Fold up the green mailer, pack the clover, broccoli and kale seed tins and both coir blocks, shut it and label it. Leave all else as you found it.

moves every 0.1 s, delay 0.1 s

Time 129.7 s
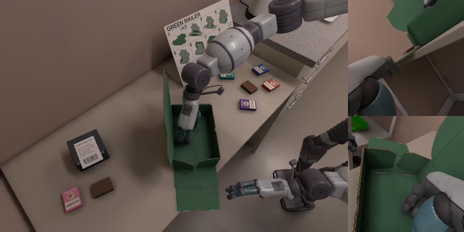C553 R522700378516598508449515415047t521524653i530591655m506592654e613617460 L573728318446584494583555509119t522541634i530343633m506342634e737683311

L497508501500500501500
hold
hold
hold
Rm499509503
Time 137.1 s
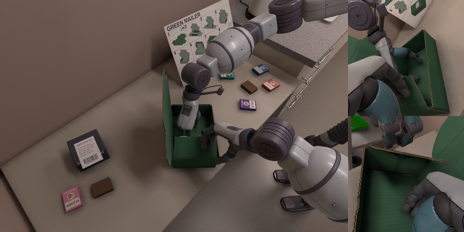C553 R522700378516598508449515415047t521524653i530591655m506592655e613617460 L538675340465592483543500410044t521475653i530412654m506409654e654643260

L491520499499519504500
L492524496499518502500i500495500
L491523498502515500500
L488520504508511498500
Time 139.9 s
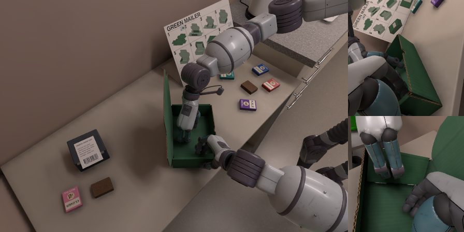C553 R522700378516598508449515415047t521524653i530591655m506591655e613617460 L531694344458591504509509401034t521469653i530414654m506416654e651645265

R502457495501501498500m500510501e493478511 Lt501499500
R500445494t500498500m500500499e491472511
R503454495500504499500m500495498e494477511 L501502500498500499500t501499500
R505467496499508499500 L501504500496500499500i500501500
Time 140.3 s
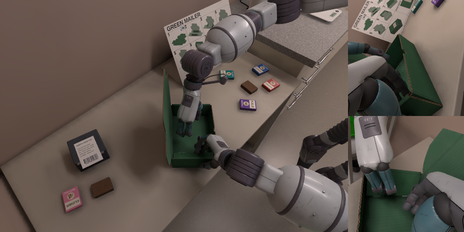C553 R522682376517598509448517416057t522521653i530596655m506600656e610610465 L531694344458591504509509401036t521470653i530412654m506415654e651645265

R506479500499512499500 L500504500494500499500
R508489502499516500500 L500505501493500499500
R509496503499519500500 L500504501493500499500
R510498503499519500500 L500504500493500499500t499500500
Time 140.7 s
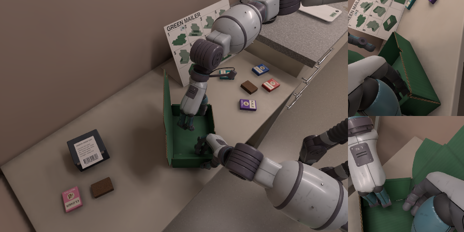C553 R525674376518598505432516428056t521520653i530596655m506597655e611605472 L531695344459591497509500400036t522470653i530412654m506415654e649643265

R510499503499518501500 L501505500493500499500
R509499501499517501500 L500505501493500499500
R506499497499513500500e502499506 L500504501493500499500t500501500m500499500
R502499490498506499500 L500504501493500500500i500502500
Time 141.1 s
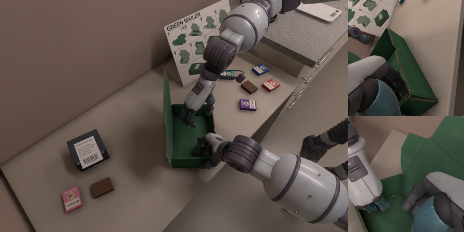C553 R529672377517598498416514448056t521520653i530596655m506596655e614606479 L531696344460591488509490401036t521469653i530412654m506415654e646642267

R496500484497498499500 L500504500493500500500
R491501476497490499500 L500505500493500499500
R488501471496485499500 L499503500495500499500
R487501470496482499500 L500503499497500499500
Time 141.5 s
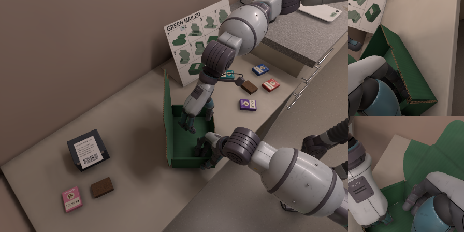C553 R527672369519598496420513442056t521520653i530596655m506596655e612606474 L531697344461590479508481402037t521471653i530414654m506414654e644641268

R486502470495481498500
R486501469495481499500
R486502469495481499500 L500501500
R486502469496481499500 Li500501501
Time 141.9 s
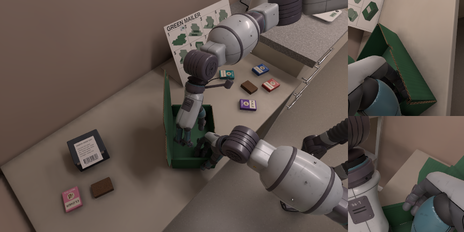C553 R521672356523597495439510421056t521520653i530596655m506596655e608608457 L531697344461589478508479403037t521471653i530414654m506414654e643641269

R489501475497486499500
R495501487498493500500
hold
hold
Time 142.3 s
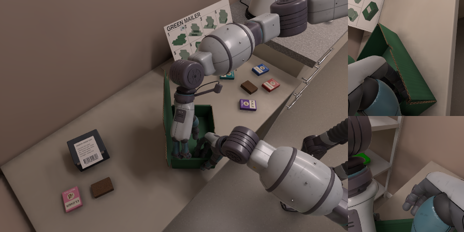C553 R517672347525597494454507412056t521520653i530596655m506596655e605607438 L531697343461590478508479403037t521471653i530414655m506414654e643641269

Li501500499
hold
hold
R500501499 L501501499
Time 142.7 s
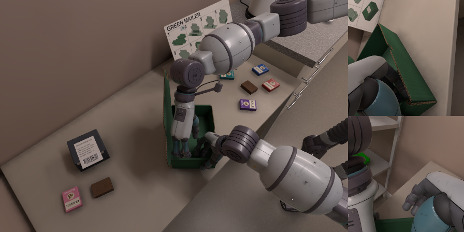C553 R517672348525597494453507412056t521520653i530596655m506596655e605607439 L531697344461589478508479403038t521472654i530413655m506414654e643641269

hold
R500501500
Lt500498499
hold
Li499500500m500501501
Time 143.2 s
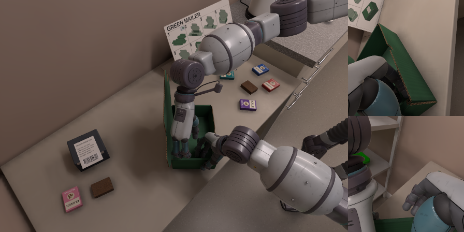C553 R517673348525597494453507412056t521520653i530596655m506596655e605607439 L531697344461589478508479403038t521471653i530413655m506414654e643641269

L501500498501500500500t500500501m500504500
L501499496t500501500m500505500
L501498495502500500500m500505500
L500498495t500494499i500503500m500501500
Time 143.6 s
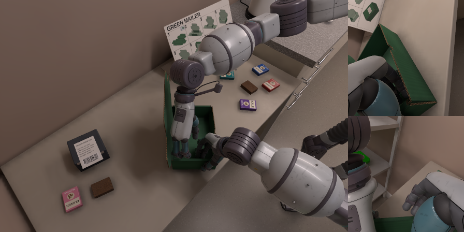C553 R517673348525597494453507412056t521520653i530596655m506596655e605607439 L532697343461590479508480402037t521472653i529413655m506417655e644641268

L500498495502500500500t501490498i500505499m500501499
L500497496502500501500t501489499m500502499
L501497496t500491499i500506499m500504499
L501498496502500500500i500506499m500504499
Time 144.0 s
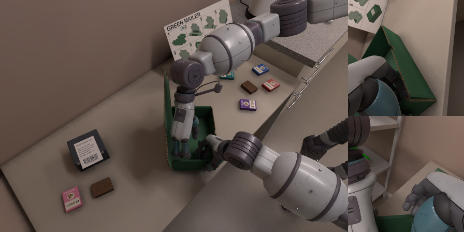C553 R517673348525597494453507412056t521520653i530596655m506596655e605607439 L532696341461590482508483402030t522467653i529415654m506418654e645640266

L500498496t500493499i500507499m500505499
L500499495502500500500t500492499i500507499m500505499
L500499497t500491498i500507499
Lt500490498i500507499m500505499
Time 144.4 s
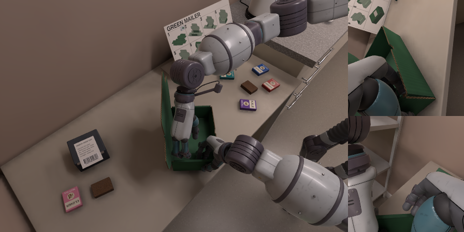C553 R517673348525597494453507412056t521520653i530596655m506596655e605607439 L532695339461590484508486401021t522462653i530420654m506422654e646640264

Lt500489497i500508498m500505499
Lt501488497i500509498m501506499
Lt501486496i500509497m501506498
Lt501485496i500510497
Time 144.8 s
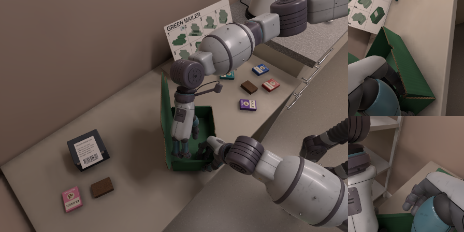C553 R517673348525597494453507412056t521520653i530596655m506596655e605607439 L532695339460590484508486401019t522462653i530422654m506424654e647640264

Lt501484496i500510497m500507498
L501499501t501483495i500511497
Lt501482495
L500500500t501481494i500512496m500508497
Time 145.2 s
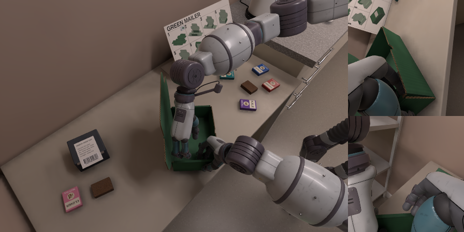C553 R517673348525597494453507412056t521520653i530596655m506596655e605607439 L532695339460590484508486401018t522461653i530423654m506424654e647640264

Lt501480494i499513496
hold
Lt501479494i499513496m501508497
Lt501479493i500513496m501509497
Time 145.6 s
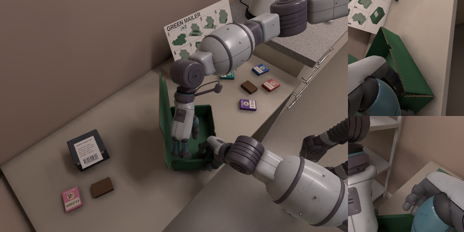C553 R517673348525597494453507412056t521520653i530596655m506596655e605607439 L532695339461590484508486401013t522458652i529425654m506426654e647640264

Lt501482494
Li500512496
Lm500508497
hold
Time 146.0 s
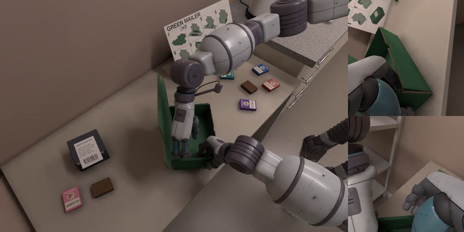C553 R517673348525597494453507412056t521520653i530596655m506596655e605607439 L532695339461590484508486401005t522453651i530428653m506428654e647640264

Lt501485495
Li500510497
hold
hold
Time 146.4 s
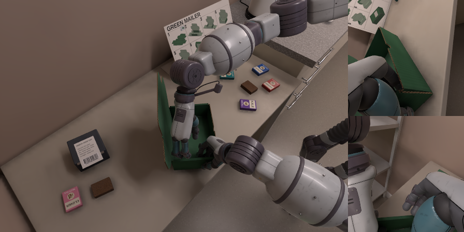C553 R517673348525597494453507412056t521520653i530596655m506596655e605607439 L532695339461590484508486401005t522454651i530429653m506428654e647640264

Li500510496m500509496
hold
hold
R499510497500498500500
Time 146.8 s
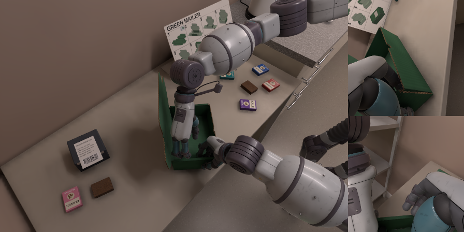C553 R517673348525597494453507412056t521520653i530596655m506596655e605607439 L532695339461590484508486401005t522454652i530429653m505429654e647640264

R499518495500497500500
R500515496
R499505499501499500500 Lt500483495
hold
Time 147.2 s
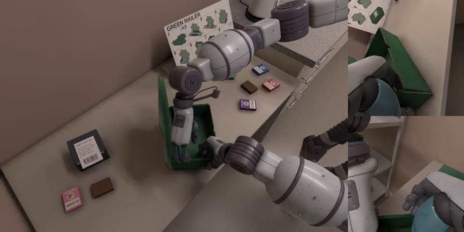C553 R517678346525597495456507411056t521520653i530596655m506596655e606609434 L532695339461591484508486401005t522454652i530429653m505429654e647640264

hold
hold
hold
R499499500
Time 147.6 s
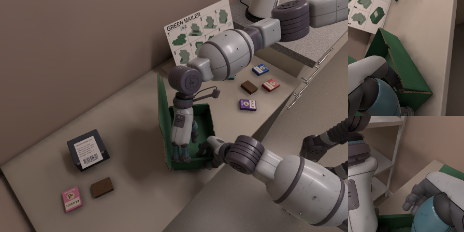C553 R517678347525597496456507410056t521520653i530596655m506596655e606609433 L532695339461590484508486401004t522454652i530429653m505429654e647640264

R499499501
hold
hold
hold
R500506500 L500501500t500488496i499508498m501508497
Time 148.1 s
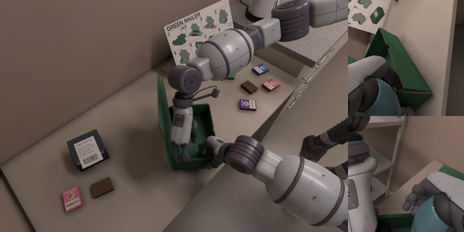C553 R517677347525597496456507410056t521520653i530596655m506596655e605608433 L532695339461590484508486401005t522454652i530429653m505429654e647640264

R500512500e501501496 L500502500t499490496i499506498m501507497
R500515500 L500503500t499492497i500505498m501506497
R499512500 L500503500t499493498i500504499
R500513500 L500503500t499494498m500505498
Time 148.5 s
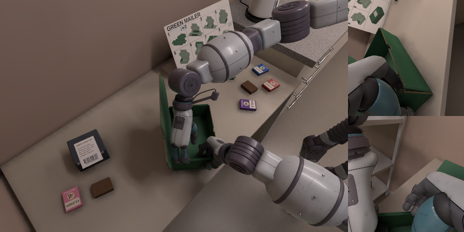C553 R517681347525597495456507410055t521520653i530596655m506595654e606609432 L532696339461591484508486401005t522454652i529429653m506429654e647640264

R501515501m499502501 L500503500t499495498i500503499
R500517501m498505502 L499502500
R500518502m498507503 L498502500t499493498i500504498m501506497
R500517502m498509504 Lt500492498i500505498
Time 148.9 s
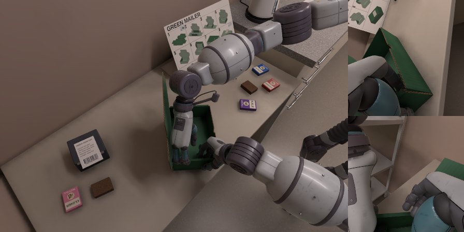C553 R517683346523597494456505410052t521520653i530596655m507590651e606610430 L533697339460590484508486401006t521455652i530428654m505429654e647641265

Rm498510505 Lt500493498i500503499
Rm497511506 Lt501495499i500502500m500505498
R499516503m497512506 Lt501494498i500503499
Rm497513507 Lt501492498i500504499
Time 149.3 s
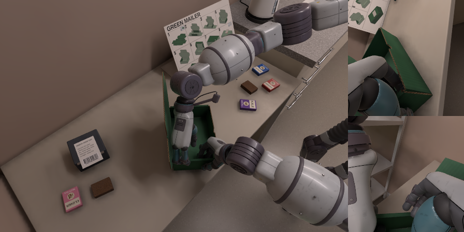C553 R517683346522597493456503410052t521520653i530596655m507589650e607611431 L533697340460590484508486401006t520455652i530428653m506429654e647641265

Rm497515507 L497501499
Rm497517507 Lm500504498
Rm496519508 Lt502495499i500502500m500503499
Rm496520508 Lt502496499i500501500
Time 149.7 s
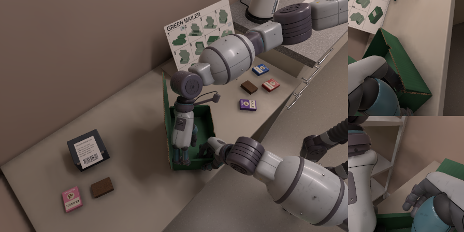C553 R517683346522597493456503410052t521520653i530596655m506589651e607611431 L533697340460590484508486401006t520455652i530429654m505429654e647641265

Rm496522508 Lt502497500m501502499
Rm496523507 Lt502498500i500500499m501503499
Rm496523506
Rm496524505 Lm500504499
Rm496525505 Li500500501
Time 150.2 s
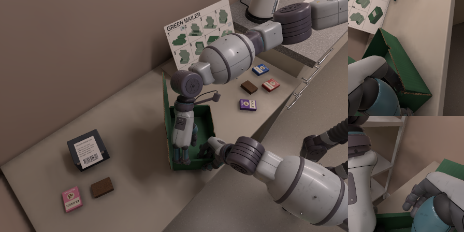C553 R517682346522597492456503410052t521520653i530596655m506591654e607611432 L533697340460590484508486401007t520456653i530428653m506429654e647641265

Rm496526505 Lm500503499
Rm496526505 Lt501495499i500502500
Rm495526505 Lt502487496i500508497m500506497
Rm495526505 Lt503478492i500513495m500509496
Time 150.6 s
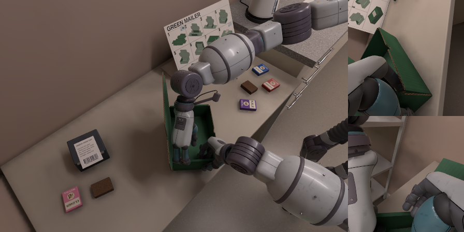C553 R517682346522597492456503410053t521520653i530596655m506592654e607611432 L533697340460590484508486401007t521457653i530428654m506430654e647641265

Rm495527504 Lt503480493i500511496
Lt504478492i500511496m501509496
R498519502m495528504 Lt504476491i499513495m501510495
Lt504474490i499514494
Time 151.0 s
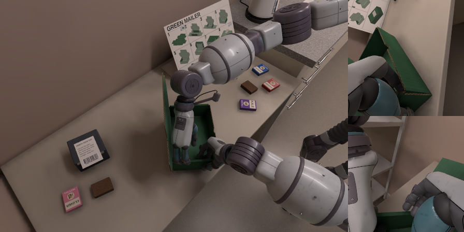C553 R517682346522597493457503410054t521520653i530596655m506594654e607611432 L533697339460590484508486401005t521455653i530430653m506431654e647641265

Rm494526504
hold
Rm495519503 Lm501507496
R501510497m497511501
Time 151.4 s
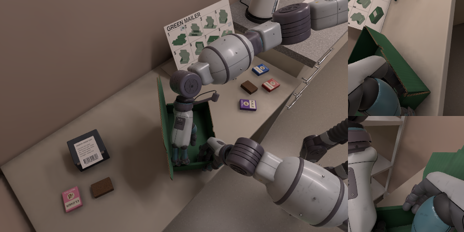C553 R516684347523597493456504410061t521520653i530596655m503608657e607612432 L532697339461591485509487401004t523456653i529430653m506433653e647641265

R501498497m498508500 L501501502t500473489m500505498
R501489498m499505500 L503501502
R500480498m500501500
R501477498m502497500
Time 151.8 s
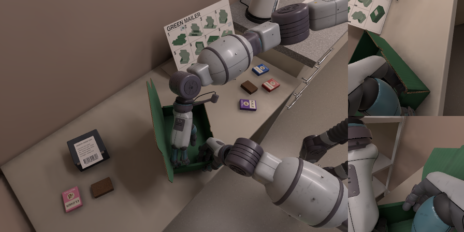C553 R517683347524597495456506411064t521520653i530596655m501613659e606611432 L532697339462591484509487401004t523456653i529430653m506433653e647641264

R502486499m504489498
Rm504486497
Rm503488496 Lt500476491i500516494
Rm501493498
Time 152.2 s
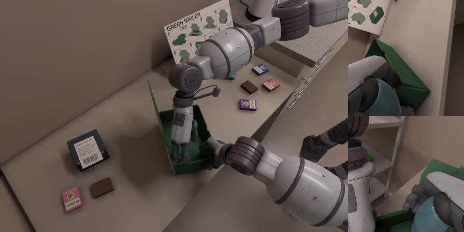C553 R517676347524597496456507411059t521520653i530596655m504603657e605608434 L533696339461591484509487401003t523454652i529429654m506432654e647641264

L501502500
L501502500499500500500
hold
R502505500
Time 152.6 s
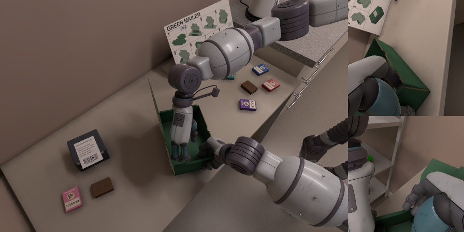C553 R517676347525597496456507410056t521520653i530596655m505596655e605608433 L532696339461590484509486401003t523454652i530428654m505432654e647641264

L501503500
hold
hold
Lt499477490i499517493
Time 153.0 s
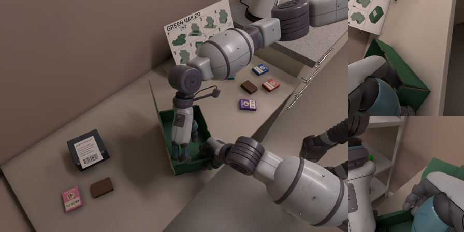C553 R517677347525597496456507410056t521520653i530596655m505596655e605608434 L533697339461590484509486401003t523454653i530428654m505432654e647641264

R501501500500499500500i500499500m500498500
R500496497500493500500t500504500i500495500m500495500
R499489493500488500500
R500487494500491500500t500501500i500499500m500499500
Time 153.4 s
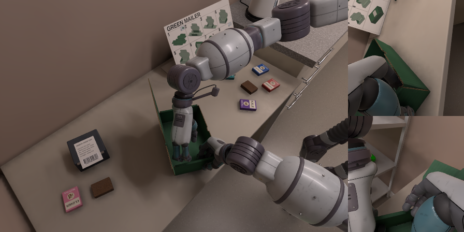C553 R517675346525597497462507408051t521522653i530593655m505593655e605607432 L533697339461590484509486401003t523454652i529428654m505432654e647641264

R502490499501499500500t500505499i500497499m500498499e497493506
R505495506501509501500t500501500i500499500m500499500e499502532 L501502500499501500500
R506495511501516501500t500503500i500497500m500498500e502506546 L499500500499502500500
R507496513500519501500t500499500i500501500m500500501 L495501498499505500500t498477491
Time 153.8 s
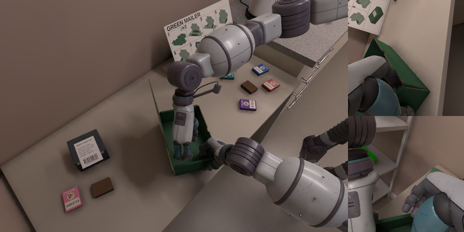C553 R518671346524597498459508409045t522525653i530590654m506591654e604604433 L533697339461591484508486401003t522454652i529428654m505432654e647641264

R508497511500520501500i500501500 L492502495499510500500
R508498509501519501500t500499500m500501500 L490501493500512500500
R507496509501519501500 L489501492500512500500
R507497510501519501500 L489502493499512500500
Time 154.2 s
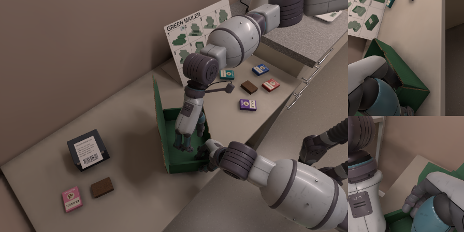C553 R521669351520598493435508425046t521525653i530591654m506591655e606606452 L529697337459591490495487401003t522454652i529428654m505432654e644639265

R507497511500520501500 L489501495499513500500
R508497511500520501500 L489501496499513500500
R507496511501519501500e503495521 L489501496499512500500
R507496510502519501500e502494517 L488500496499512500500
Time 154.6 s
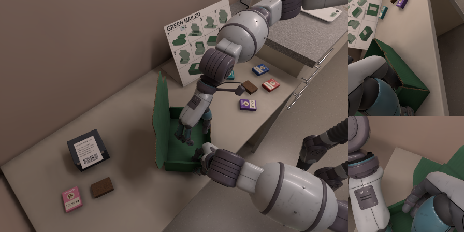C553 R524667355516598488416507447046t521525653i530591654m505592655e608605463 L524697336458591498476486404003t522454652i529428654m505432654e639636269

R507496509501519501500e503497513 L488501497499512500500
R507496509501519501500 L487501498499512500500
R507496510502519501500 L488500498499512500500
R507497510502520501500 L488501499499512501500
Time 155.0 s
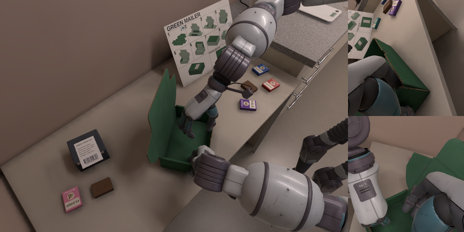C553 R526665359510598486404506472046t521525653i530591654m505592655e610604469 L519697335458591505460487409003t522454652i529428654m505432654e632633274

R507497509502519501500 L488500499499511501500
R505497506501512501500 L492500500499507500500
Lt497477491i501517493
L500501500
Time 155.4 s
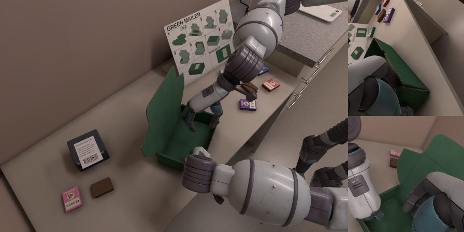C553 R528664362506599486400505494046t521525653i530591654m505592655e611605471 L515697335459591511448487415003t522454652i529428654m505432654e626629281

L500500500499500501500
L500500499
hold
hold
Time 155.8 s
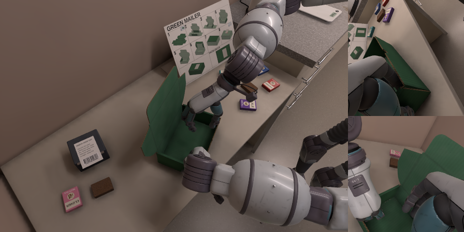C553 R528664362506599486400505494046t521525653i530591654m505592655e611605471 L515697335459590510449486415004t522454652i530429654m505432654e626629281

R500499500
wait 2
R500501500
hold
R504501509 L500501500500501500500t498487496i499509497m501503499
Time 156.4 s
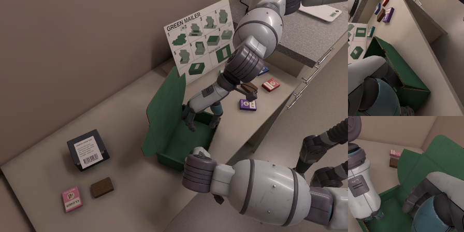C553 R528664362506599486400505494046t521525653i530591654m505592655e611605471 L515697335458590510449486415004t522454652i530429654m505432654e626629281

R512503528501501500500e509498527 Lt500499500i500501500m500501500
R518504545502502501500e516498541 Lt500501500i500499500m500499500
R521504551502501501500e520498546
R521504551502501500500e523498545 Lt500500499i500499500m500499500
